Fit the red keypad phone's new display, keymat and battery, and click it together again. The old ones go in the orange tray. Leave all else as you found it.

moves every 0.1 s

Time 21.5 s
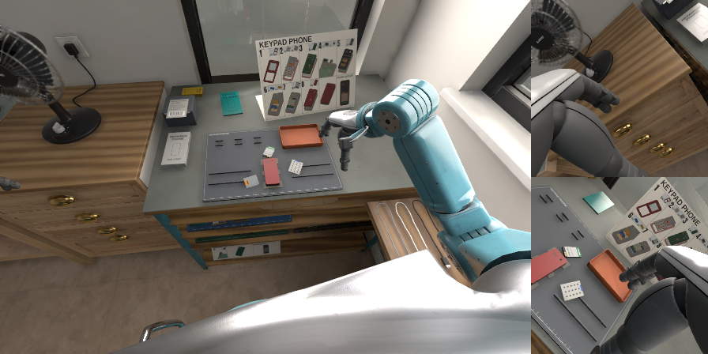C555 R543606344500600500473500596096t515488623i521606624m504606625e592598278 L366602301500600500527500404096t515512623i521394624m504394625e379580211

hold
B504498497
B514491488
B527482477
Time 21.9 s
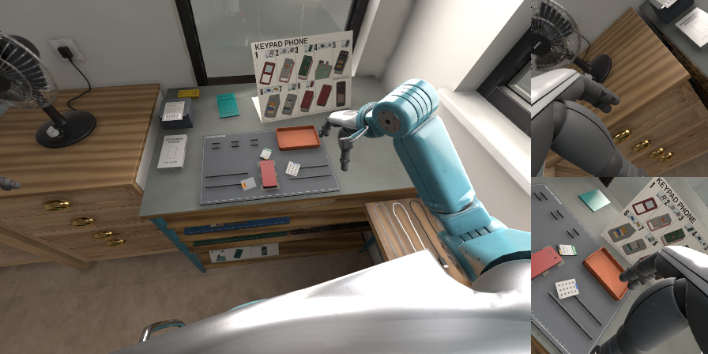C555 R543605344500600501473500596096t515488623i521606624m504606625e592598279 L366602302500600501527501404096t515512623i521394624m504394625e379580210

B537475468
B544471463
B546470462
B542472464
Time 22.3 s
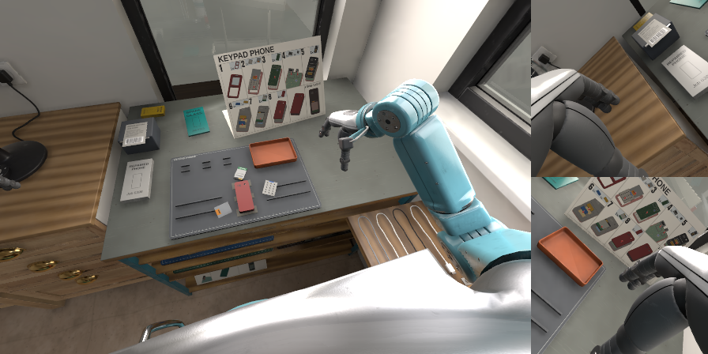C555 R543606344500600500473500596096t515488623i521606624m504606625e591598276 L366602301500600500527500404096t515512623i521394624m504394625e378580206

B534476470
B524484480
B511493491
hold
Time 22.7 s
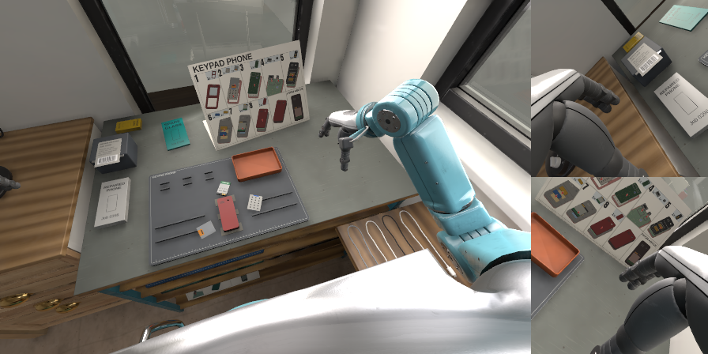C555 R543606344500600500472500596096t515488623i521606624m504606625e592598277 L366602301500600499527500404096t515512623i521394624m504394625e378580210

hold
hold
hold
hold
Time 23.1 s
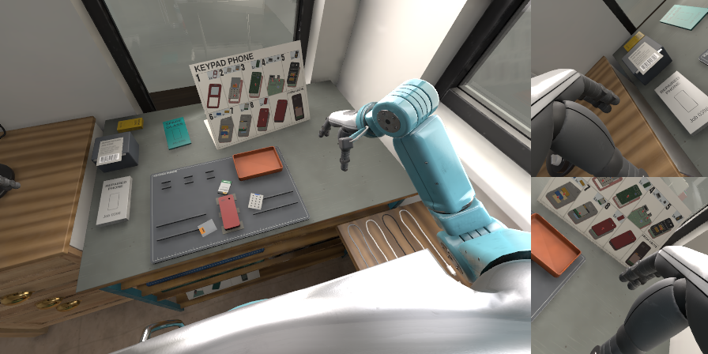C555 R543606344500600500473500596096t515488623i521606624m504606625e592598278 L366602301500600500527500404096t515512623i521394624m504394625e378580211

hold
hold
hold
hold
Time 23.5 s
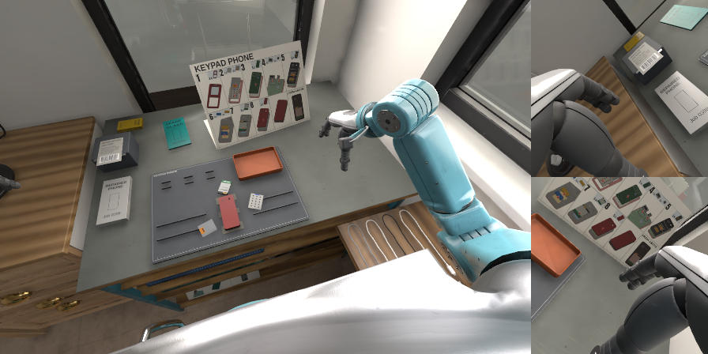C555 R543606344500600500473500596096t515488623i521606624m504606625e592598278 L366602301500600500527500404096t515512623i521394624m504394625e379580211

R495500498500493499500
R489499496501486498500
R484499494501478498500
R481499493501473498500
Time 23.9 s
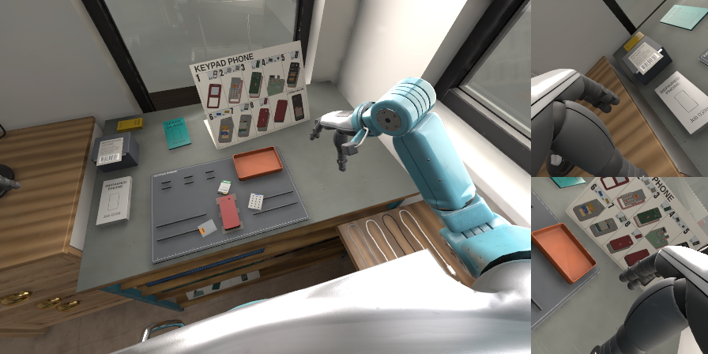C555 R538605342503600501450500587096t515488623i521606624m504606625e593597280 L366602301500600500527500404096t515512623i521394624m504394625e379580211

R478499492502470497500
R477499492503469498500
R477499491502468498500
R477499491502468498500
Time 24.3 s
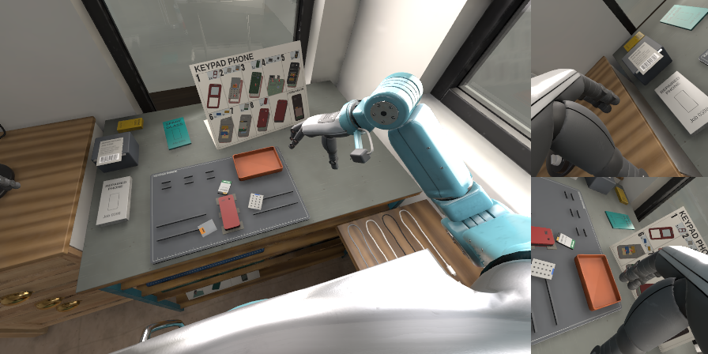C555 R528605339505600507417500556096t515488623i521606624m504606625e594594284 L366602301500600500527500404096t515512623i521394624m504394625e379580211

R478499492503469499500
R478499491503469499500e491497512
R478499491503468499500e488498514
R477499491503468500500
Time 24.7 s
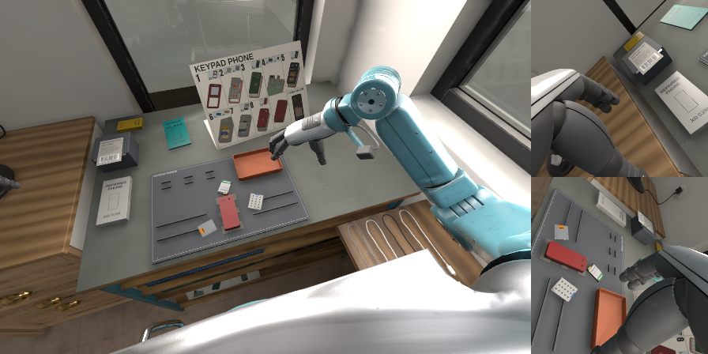C555 R519604335502599513401500512096t515488623i521606624m504606625e591592290 L366602301500600500527500404096t515512623i521394624m504394625e379580211

R478499492503470500500
R480499493503473501500
R485499494503479501500
R490500495502485500500
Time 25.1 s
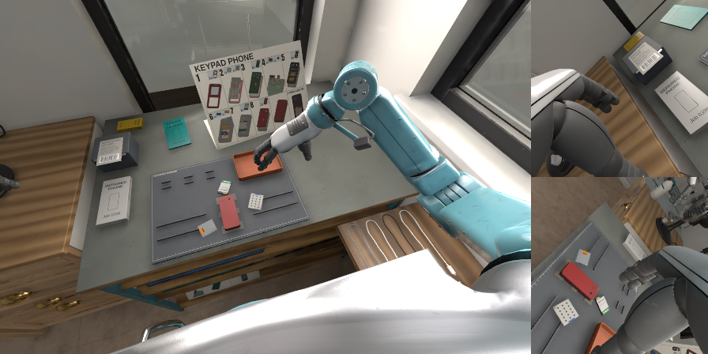C555 R511604332496598517403500477096t515488623i521606624m504606625e586590295 L366602301500600500527500404096t515512623i521394624m504394625e379580211

R495500498501492500500
hold
hold
hold
L501501500
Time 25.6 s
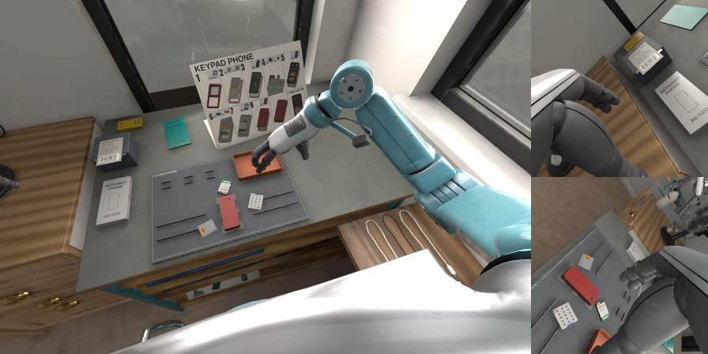C555 R510604332495598518404500472096t515488623i521606624m504606625e584590297 L366602301500600500527500404096t515512623i521394624m504394625e379580211

L504503502499502499500
L511507505498506497500
R500500500 L520511509497510494500
L529514513496514492500
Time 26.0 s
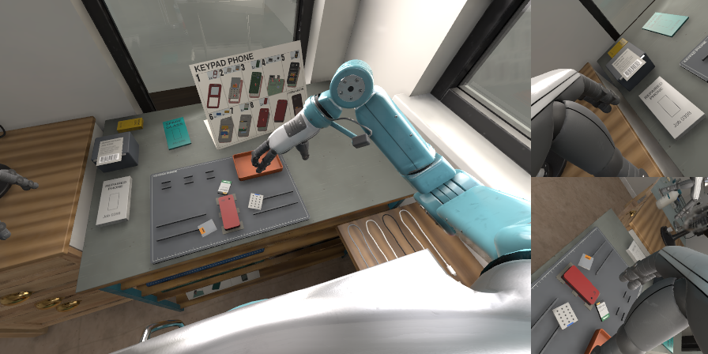C555 R510604332495598518404500472096t515488623i521606624m504606625e584590297 L373606304506600496517495402096t515512623i521394624m504394625e379581214

L537515515495517491500e502502521
L544516516495521490500e502501524
L550515517495525489500e503500529
L555512517495528488500e505499533
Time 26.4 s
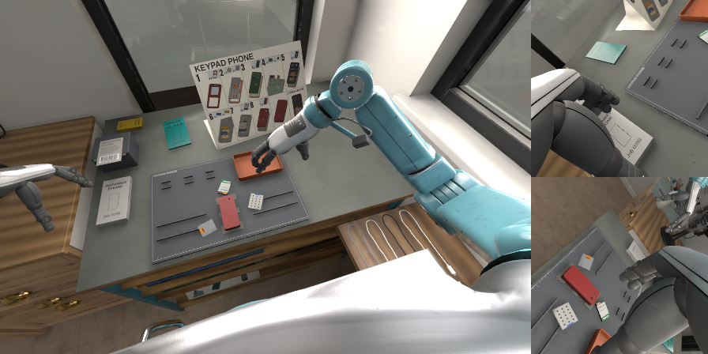C555 R510604332495598518404500472096t515488623i521606624m504606625e584590297 L393612310517597484483487402096t515512623i521394624m504394625e380582224

L557508516496530488500e505496536
R500500500 L557505513497531489500e505493537
L555501511497531489500e506490538
L550496509498530490500e507486539
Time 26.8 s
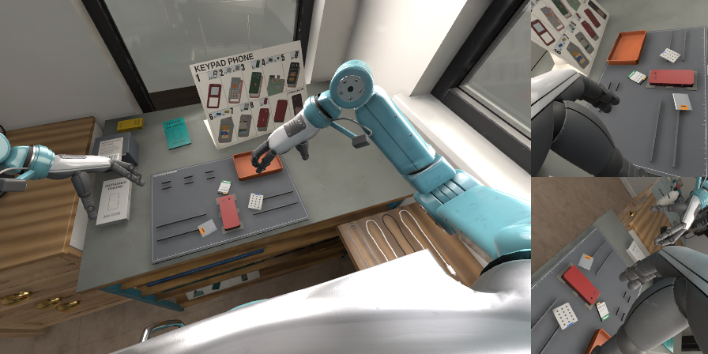C555 R510604332495598518404500472096t515488623i521606624m504606625e584590297 L417613315522593470440488421096t515512623i521394624m504394625e383579240

L544493507498529491500e507482537
L538492505499527492500e507480535
L530491504499524493500e507478532
L523490504500521495500e507477528
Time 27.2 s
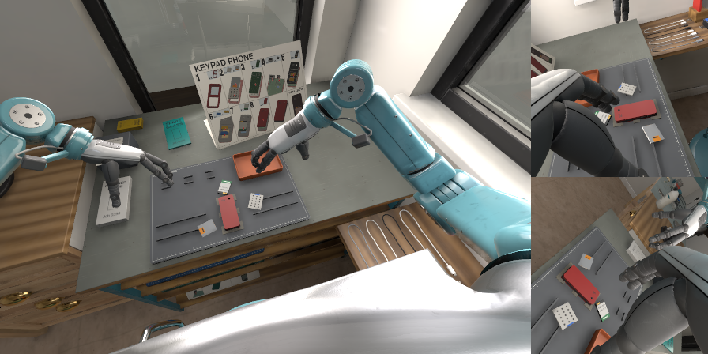C555 R510604332495598518404500472096t515488623i521606624m504606625e584590297 L431610316518590461414495450096t515512623i521394624m504394625e386571255

L516489504500517496500e507477524
L512489504500514497500e507479520
L507490504501511498500e505480516
L505492504501509498500e505484512
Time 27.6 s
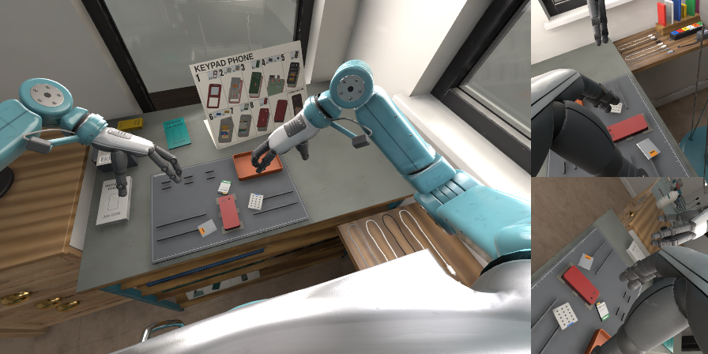C555 R510604332495598518404500472096t515488623i521606624m504606625e584590297 L435605318513590458405499468096t515512623i521394624m504394625e389562264

L502494503501506499500e504489510
L501496502500503499500e502492505
L500498501500501500500
hold
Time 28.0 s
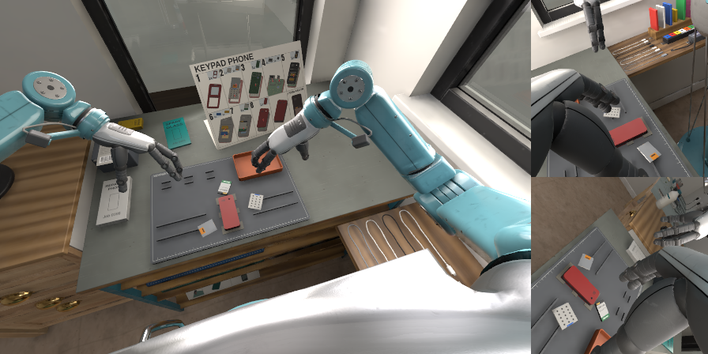C555 R510604332495598518404500472096t515488623i521606624m504606625e584590296 L436604319512590458404500472096t515512623i521394624m504394625e390558267

hold
R500501500
R500504500e502502501 L500504500e501511499
R500510500e504506503 L500510500e503523499
R500516500e506511504 L500517500e503531500
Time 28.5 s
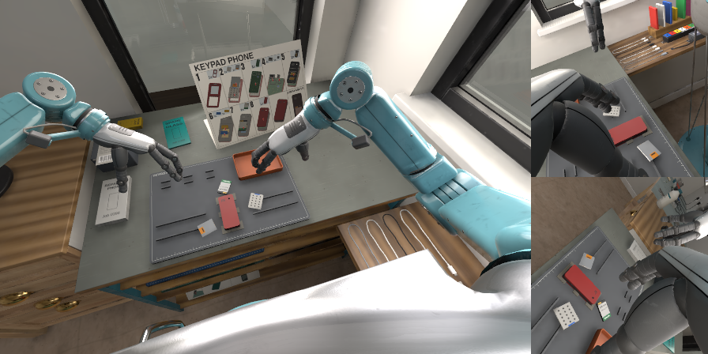C555 R510604332495598518404500472096t515488623i521606624m504606625e585589297 L436604319512590458404500472096t515512623i521394624m504394625e390561266

R500522500e507515504 L500522501e503534500
R500526501499500500500e507518503 L500526500e503537500
R500527500e505519502 L500527500e503536500
R500523500e504519503 L500523500e501530501
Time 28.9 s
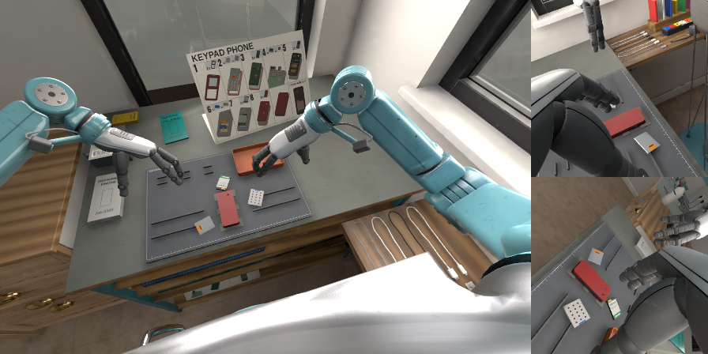C555 R511606330495598517404500472096t515488623i521606624m504606625e588587296 L436606317512590458404500472096t515512623i521394624m504394625e392567264

R500522500e504519503 L500522500e500528501
R500520500e503519504 L500520500e500528501
R500520500e503519503 L500521500e500528501
R500521500e504519503 L500521500e500527501
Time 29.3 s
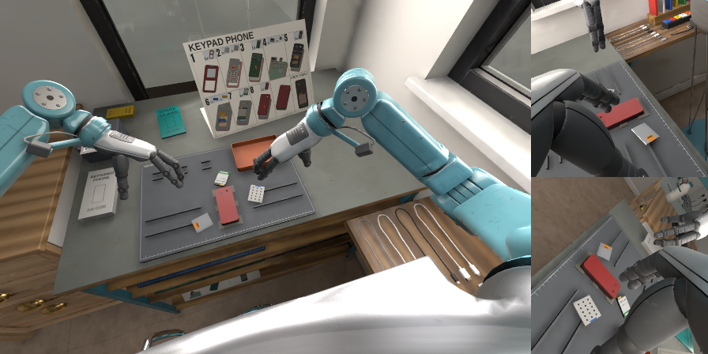C555 R511606328495598517404500472096t515488623i521606624m504606625e590587295 L437606315512590458404500472096t515512623i521394624m504394625e393570263

R500522500e504519503 L500522500e500527501
R500521500e503519504 L500521500e500527501
R500520500e503518504 L500520500e499527502
R500520500e504518504 L500520500e499527501
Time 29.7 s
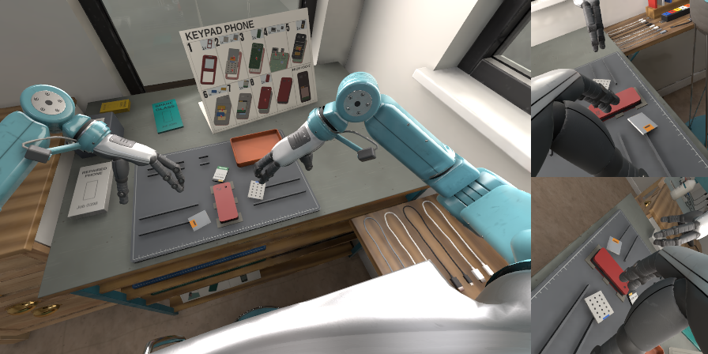C555 R512606326495598517404500472096t515488623i521606624m504606625e593586294 L438606312512590458404500472096t515512623i521394624m504394625e393572260

R500520500e504518504 L500520500e499527502
R500520500e504518504 L500520500e500528502
R500519500e504517505 L500519500e500528502
R500516500e504516506 L500515500e499527502
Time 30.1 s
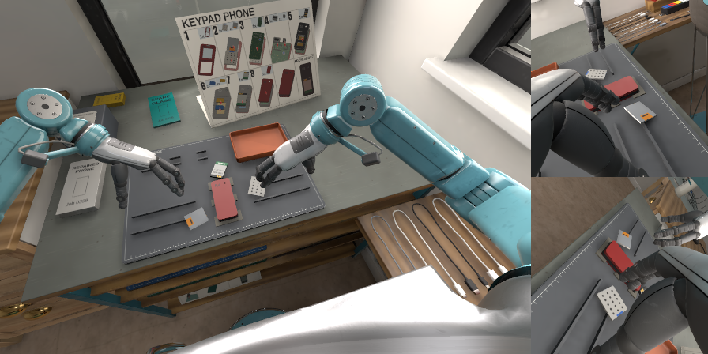C555 R513606323495598517404500472096t515488623i521606624m504606625e595584293 L439606310512590458404500472096t515512623i521394624m504394625e394575258

R500510500e504512506 L500510499e499522502
R500503500501500500500e503504504 Le501512501
hold
hold
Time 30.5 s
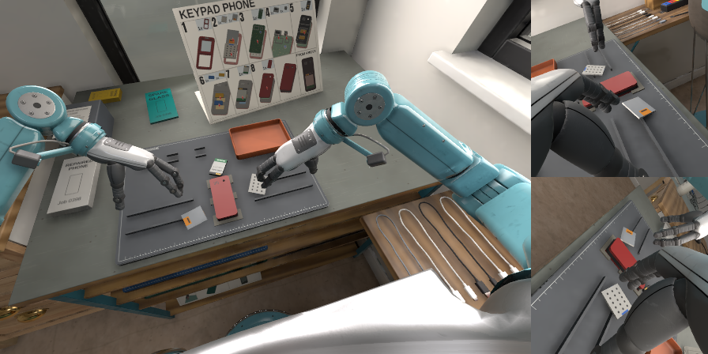C555 R513603321495598518404500472096t515488623i521606624m504606625e597582293 L439603308512590458404500472096t515512623i521394624m504394625e394577257

L500501500
hold
hold
Lm500502500
Li498500500m500519499
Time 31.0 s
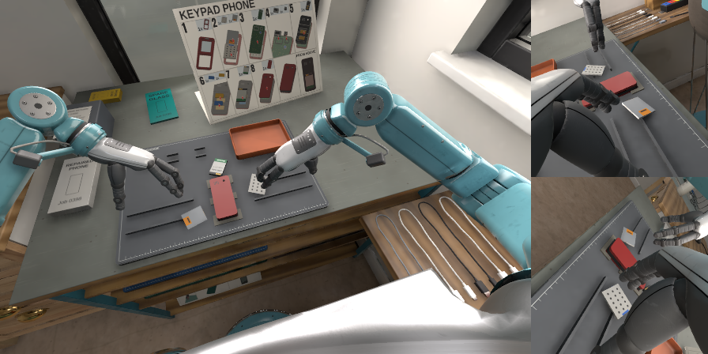C555 R513603321495598518404500472096t515488623i521606624m504606625e597582293 L439604308512590458404500472096t515512623i521394624m504394625e394577257

Li496500500m500544485
Li495500500m501554462
Lm502540457
Li498500500m502517470
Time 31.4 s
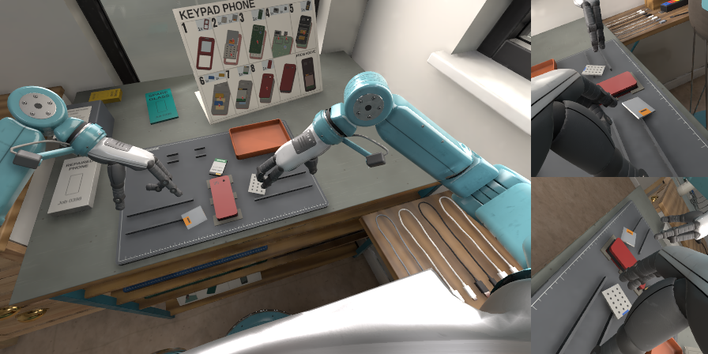C555 R513604321495598518404500472096t515488623i521606624m504606625e597582293 L439604308512590458404500472073t515512623i516395624m505452591e394577257

Lm501504488
Lm500501494
Lm500500495
Rm500498500
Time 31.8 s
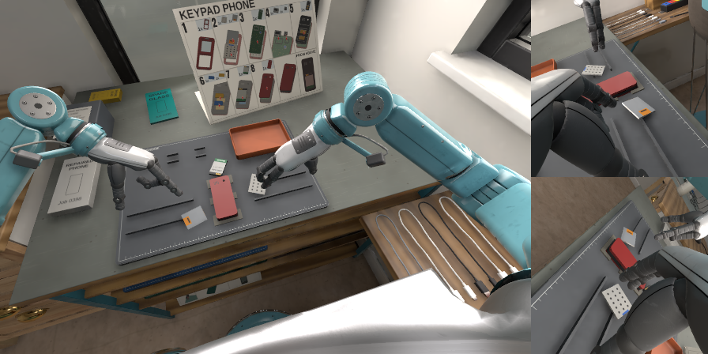C555 R513604321495598518404500472096t515488623i521606624m504606625e597582293 L439604308512590458404500472072t515512623i516395624m506457576e394577257

Ri498500500m500481499
Ri496500500m500456485
Ri495500500m501445462
Rm502460457
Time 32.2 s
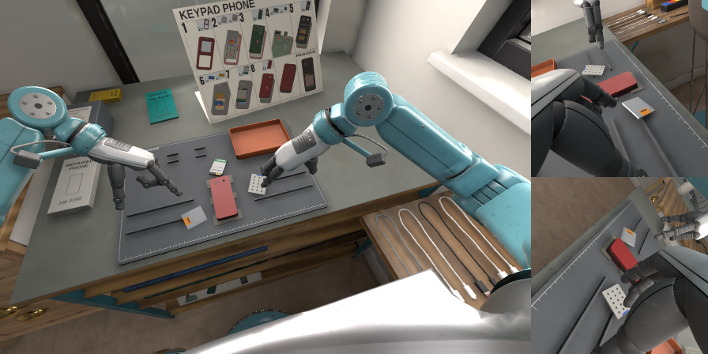C555 R513604321495598518404500472080t515488623i517606624m504560608e597582293 L439604308512590458404500472072t515512623i515394624m506456574e394577257

Ri498500500m502483470
Rm501496488
Rm500499494
Rm500500495
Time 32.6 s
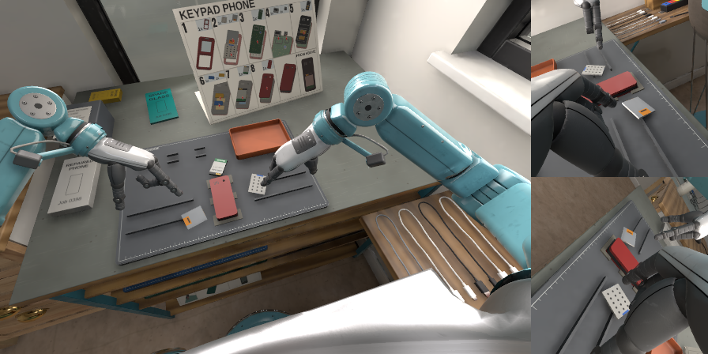C555 R513604321495598518404500472071t515488623i516605624m506543578e597582293 L439604308512590458404500472072t515512623i515394624m506456574e394577257

L504501499502499500500t500494502i500505502
L510502498506497501500t500489501i500511501
L516504496510494503500t500489501i500511501
L522505494513491505500t500490500i500511497
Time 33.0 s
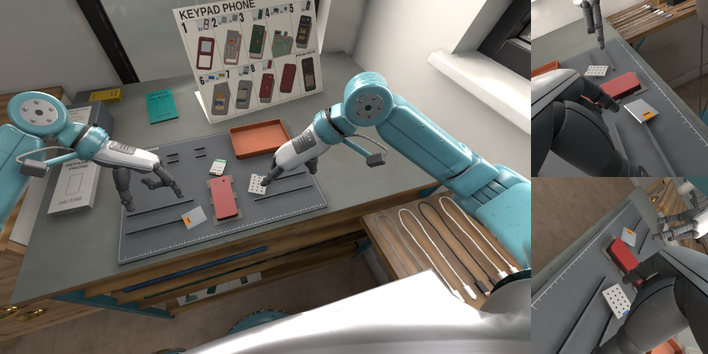C555 R513604321495598518404500472072t515488623i516606624m506543574e597582293 L443605307512593466405500468056t515502625i516405625m506456574e393579254

L526506493514490506500t500491495i500512488
L527506493514490506500t500489489i500514483
L527508493514490506500t501488483i500506490
L526511493514490507500t500494489i500503493
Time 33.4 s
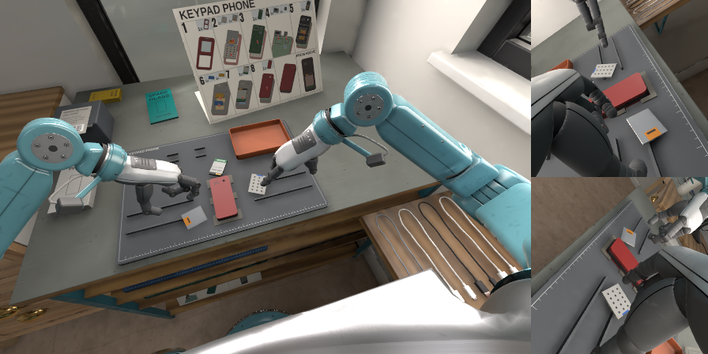C555 R513604321495598517404500472072t515488623i516606624m506543574e597582293 L454608305506599487411499454034t516488614i516421610m506456574e392583246

L521515494511493506500t500496493
L512518497507496503500t499497500i500504499m500500499
L505516499t500500499i500500499m500500501
Lt500500499i500499500m500500501
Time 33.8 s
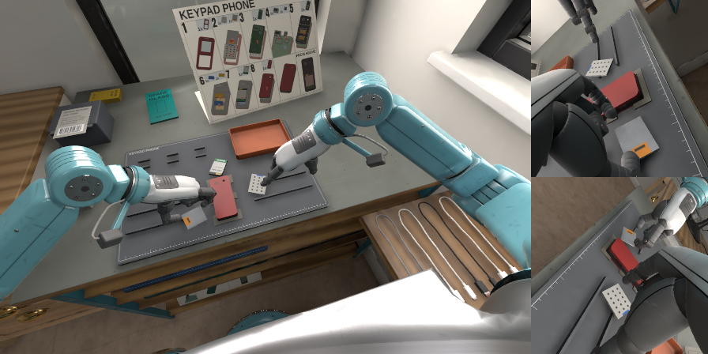C555 R513604321495598518404500472072t515488623i516606624m506543574e597582293 L460614304501600499415500448028t516484609i516424608m506456574e393588242

hold
L500500500t500500499
Lm500500499
L500501500
L500502500
